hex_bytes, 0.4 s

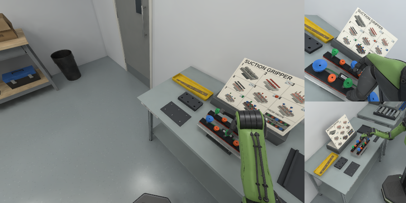R 400 554 315, 0 100 0, 77 0 63, 58, tips 15 10 124, 24 83 125, 7 83 126, -10 40 66. Base. Camera 1598, 0 74 67, 100 0 0

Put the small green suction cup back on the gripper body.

72052B81B7F080578564D800800800800800800800800800800800800800800800
